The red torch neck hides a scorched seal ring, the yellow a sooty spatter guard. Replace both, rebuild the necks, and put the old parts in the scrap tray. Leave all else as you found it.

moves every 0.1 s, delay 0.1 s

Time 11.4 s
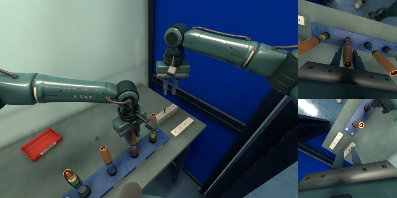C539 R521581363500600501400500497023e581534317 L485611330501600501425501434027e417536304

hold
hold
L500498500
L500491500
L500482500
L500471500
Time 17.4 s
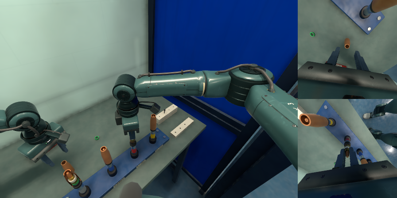C539 R484607330500600501540501408014e558544321 L418618315500600501460501408046e371538261

R499500499500445500500
R500500499500445500500
R500500499499445500500e501498500
R500500499499445500500
R500500499500445500500
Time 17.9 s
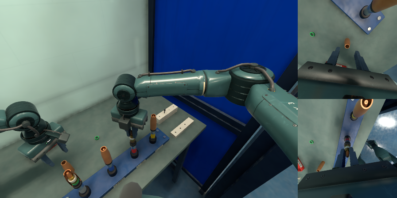C539 R484607330500600501599500485014e558543321 L418618315500600501460501408046e371538261

R500500499500444500500e501498500
R500500499500445500500
R501500499500445500500
R501500499500445500500e501499500
R501500499500449500500
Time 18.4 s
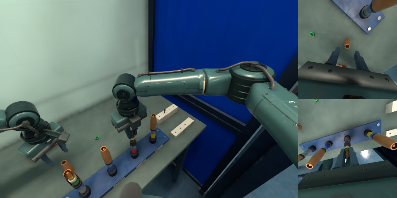C539 R484606330500600501564499577014e558542321 L418618315500600501460501408046e371538261

R501500499500468500500 L500500500
R501500499500488500500
hold
hold
R501500499500500500510
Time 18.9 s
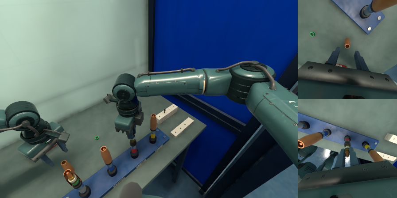C539 R484606330500600501530499595014e558542321 L418618315500600501460501408046e371538261

R501500499500500500509
hold
hold
R500500501500512500500
R500500501500533500500e500499500
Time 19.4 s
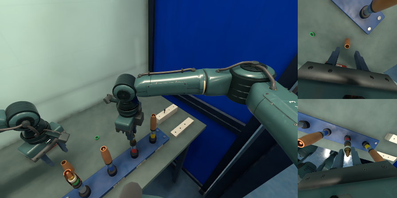C539 R484606330500600501535499594023e558543321 L418618315500600501460501408046e371538261

R500500501500547500500
R499500501500551500500
R499500500500553500500e500500500
R500500500500553500500
R501500500500552500500
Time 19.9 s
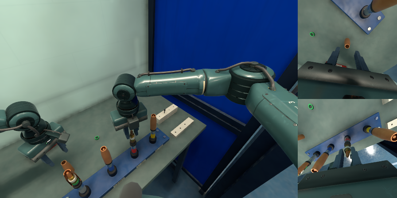C539 R484606330500600501593500537023e558543321 L418618315500600501460501408046e371538261

R501500500500552500500e500501500
R500500500500552500500
R500500500500553500500e500499500
R500500500499552500500
R501500500500552500500
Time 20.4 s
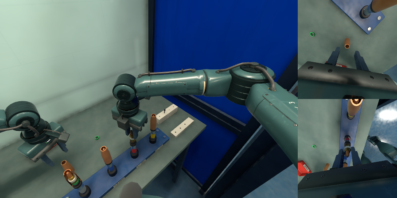C539 R484606330500600501578501437023e558543321 L418618315500600501460501408046e371538261

R501500500500553500500e501501500
R500500500500553500500
R500500500499552500500
R500500500499552500500e500501500
R500500500500552500500
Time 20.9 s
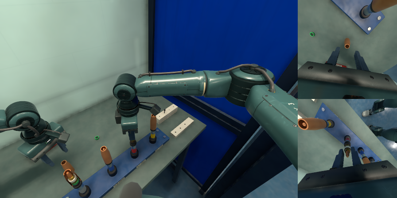C539 R484606330500600500492500400023e559544321 L418618315500600501460501408046e371538261

R500500499500552500500
R500500499500552500500e500501500
R500500500500553500500
R499500500500553500500
R500500500500552500500e499501500
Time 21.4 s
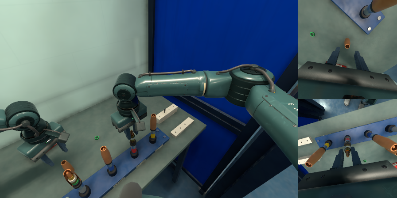C539 R484606330500600501413500450023e559545321 L418617315500600501460501408046e371538261

R500500500500552500500
R500500500500552500500
R500500500499553500500e500501500
R500500500500553500500
R499500500500552500500
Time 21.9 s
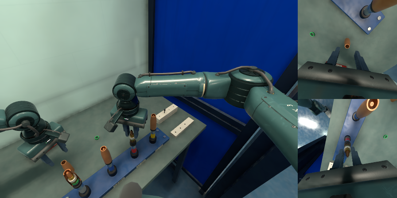C539 R484606330500600501410500544023e559546321 L418617315500600501460501408046e371538261

R499500499500552500500
R500500500500541500500
R500500500500520500500
hold
hold
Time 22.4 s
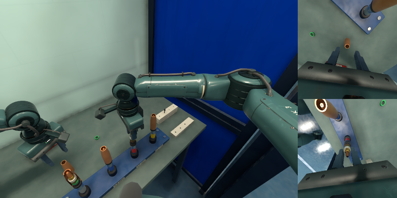C539 R484606330500600500447500585023e558547321 L418617315500600501460501408046e371538261

R500500500500500500484
hold
hold
hold
R500500500500496500500
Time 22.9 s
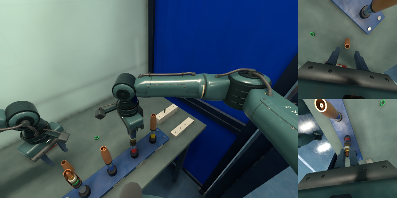C539 R484606330500600500447500585014e558547321 L418617315500600501460501408046e371538261

R500500500500478500500e501497500
R500500500500459500500
R500500500500450500500
R501500500500448500500e501495500
R501500500500448500500
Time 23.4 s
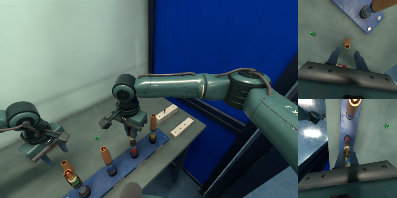C539 R484607330500600501405500531014e558546321 L418618315500600501460501408046e371538261

R501500500500448500500
R501500500500448500500
R500500500500448500500e500497500
R500500500500448500500
R500500500500448500500
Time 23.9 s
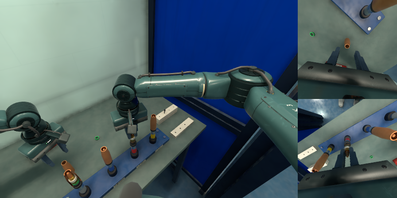C539 R484607330500600501420501440014e558545321 L418618315500600501460501408046e371538261

R500500500500448500500
R500500501500447500500e500496500
R500500501500447500500
R500500501500448500500
R500500501500448500500
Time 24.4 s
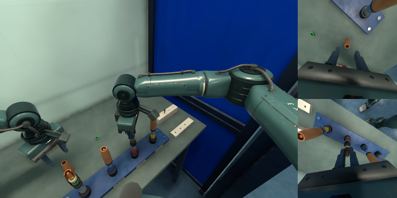C539 R484607330500600501504501400014e558544321 L418618315500600501460501408046e371538261

R500500501500447500500e500497500
R500500500500448500500
R500500500500448500500
R500500500500448500500
R500500500500447500500e499497500
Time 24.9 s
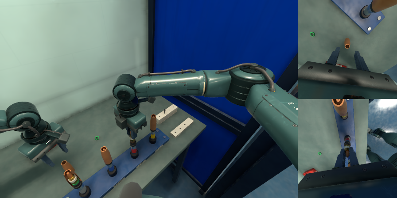C539 R484607330500600501579501439014e558544321 L418618315500600501460501408046e371538261

R500500500500447500500
R500500500500448500500
R500500500500448500500
R500500500500448500500e499497500
R500500500500448500500
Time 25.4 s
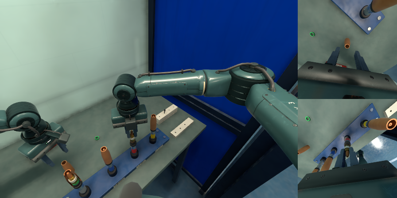C539 R484607330500600501592500540014e558543321 L418618315500600501460501408046e371538261

R500500500500448500500
R500500500500447500500
R500500500500451500500
R500500500500469500500
hold
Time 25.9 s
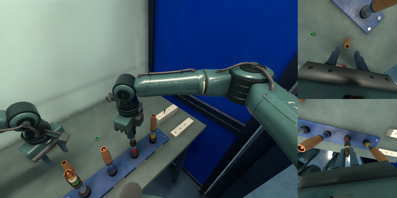C539 R484607330500600501534500594014e558543321 L418618315500600501460501408046e371538261

R500500500500498500500
hold
hold
R500500500500500500510
R500500500500500500509
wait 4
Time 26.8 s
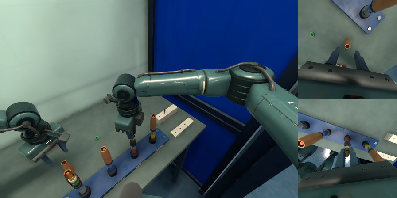C539 R484607330500600501530500595015e558543321 L418618315500600501460501408046e371538261

hold
hold
R500500500500504500500e499496500
R500500500500522500500e499496500
R500500500500541500500
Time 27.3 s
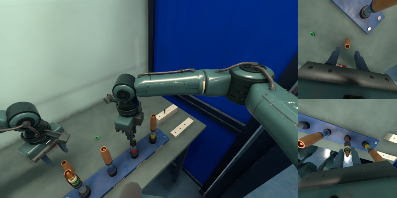C539 R484607330500600501535499594023e558542321 L418618315500600501460501408046e371538261

R500500500500550500500
R500500500500552500500
R500500500500553500500e501501500
R501500501500552500500
R501500501500552500500e501500500
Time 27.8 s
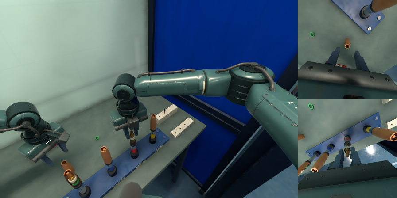C539 R484606330500600501593500537023e558543321 L418618315500600501460501408046e371538261

R500500500500552500500
R500501500500553500500
R500500500500553500500e499499500
R500500500500552500500
R500500499500552500500
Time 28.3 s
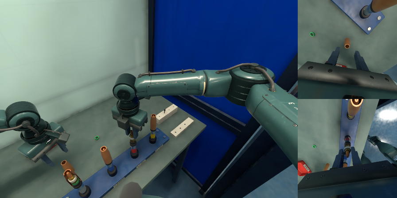C539 R484606330500600501577501437023e559543321 L418618315500600501460501408046e371538261

R501500499499552500500
R501500500499552500500e501500500
R500500500500552500500
R499500500500553500500
R500500499500552500500e500501500
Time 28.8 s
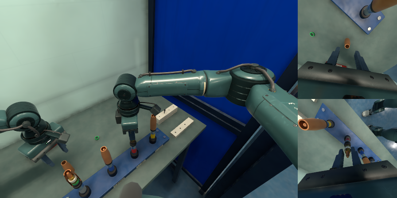C539 R484606330500600501492501400023e559545321 L418618315500600501460501408046e371538261

R500500500500552500500
R500500500500552500500
R500500500499552500500e500502500
R500500500500553500500
R500500500500553500500
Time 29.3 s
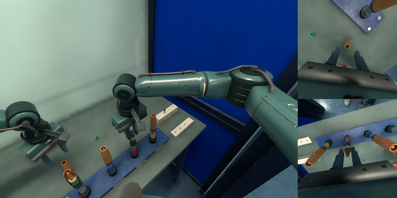C539 R484606330500600501413500450023e559545321 L418617315500600501460501408046e371538261

R500500499500552500500e499501500
R500500500500552500500
R499499500500552500500
R500500500500552500500e500501500
R500500500500552500500
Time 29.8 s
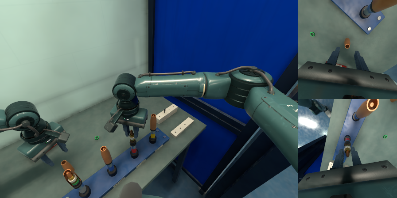C539 R484606330500600501410500543023e559546321 L418617315500600501460501408046e371538261

R500500500500549500500
R499500500500531500500
R500500500500511500500
R500500500
R500500500500500500500
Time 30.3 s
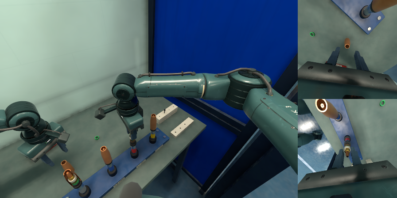C539 R484606330500600501447499585023e559547321 L418618315500600501460501408046e371538261

R500500500500500500484
hold
hold
hold
R500500500500496500500
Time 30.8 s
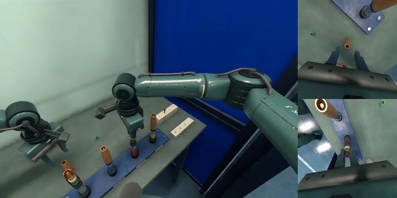C539 R484606330500600501447499585014e559547321 L418618315500600501460501408046e371538261

R500500500500479500500
R500500500500459500500e500495500
R500500500500450500500
R500500500500448500500
R500500500500447500500
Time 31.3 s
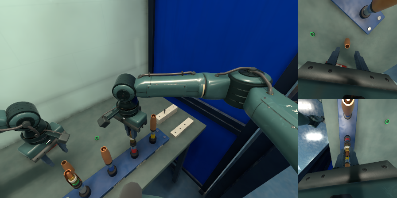C539 R484606330500600501409500541014e558546321 L418618315500600501460501408046e371539261

R501500500500448500500e500496500
R501500500500448500500
R501501500500448500500
R500501500500448500500
R500501500500448500500e500497500
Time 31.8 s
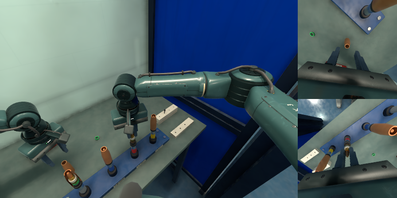C539 R484606330500600501415500448014e559545321 L418618315500600501460501408046e371538261

R500501500500448500500
R500501500500447500500
R500501501500447500500
R500501501500447500500e500497500
R500501501500448500500
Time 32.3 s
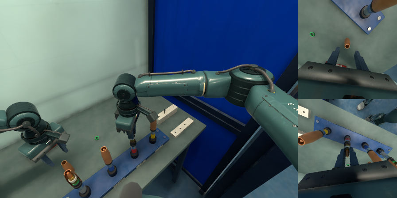C539 R484606330500600501495501400014e558544321 L418618315500600501460501408046e371538261

R500501501500448500500
R500501501500447500500
R500501501500447500500
R500501501500448500500e499497500
R500501501500448500500
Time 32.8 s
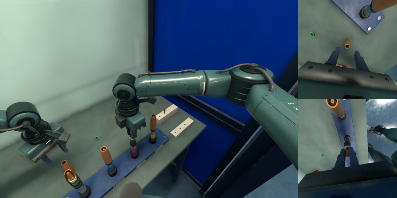C539 R484606330500600500573500432014e558544321 L418618315500600501460501408046e371538261

R500501500500447500500
R500501500500448500500
R500501500500448500500e499498500
R500501500500448500500
R500501500500448500500
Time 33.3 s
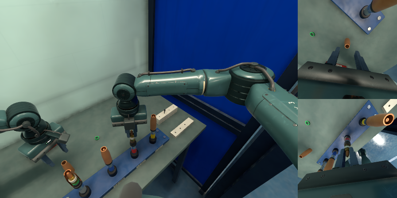C539 R484606330500600501595500531014e558543322 L418618315500600501460501408046e371538261

R500501500500448500500
R500501500500447500500e501499500
R500501500500451500500
R500501500500469500500
R500501500500488500500
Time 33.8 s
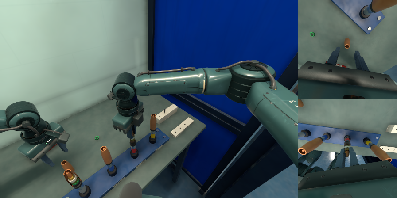C539 R484606330500600501534499594014e558542322 L418618315500600501460501408046e371538261

hold
hold
R500501500500500500510
R500501500500500500509
hold
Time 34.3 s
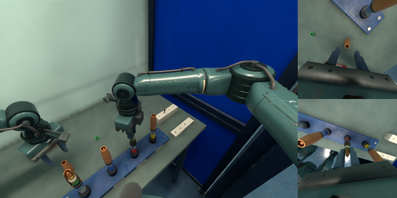C539 R484606330500600501529499596023e558542321 L418618315500600501460501408046e371538261

hold
R500499500500504500500
R500500500500522500500
R500500500500541500500e501498500
R500500500500550500500
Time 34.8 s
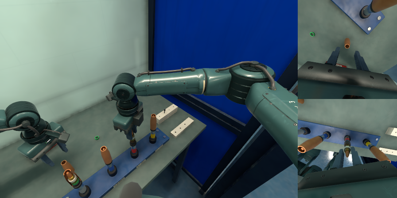C539 R484606330500600500557500582023e558542321 L418618315500600501460501408046e371538261

R500499500500552500500
R500500500500553500500
R500500501500553500500e501498500
R500500501500553500500
R500500500500552500500
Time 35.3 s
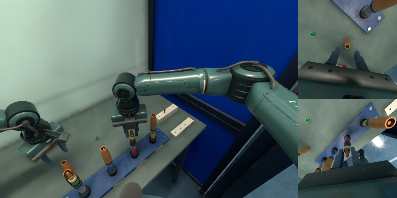C539 R484606330500600501600500499023e558542321 L418617315500600501460501408046e371538261

R500500499500552500500
R501500500500552500500
R501500500500552499500e500499500
R500500500500552499500
R499500500500552500500
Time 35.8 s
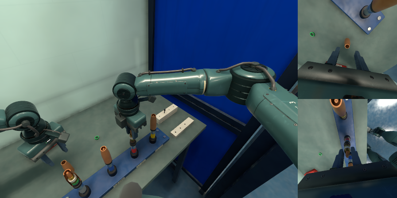C539 R484605330500600501556500417023e558543321 L418617315500600501460501408046e371538261

R500500500500552500500e500501500
R501500500500553500500
R500500500500553500500
R500500500500552500500e500500500
R500500500500552500500
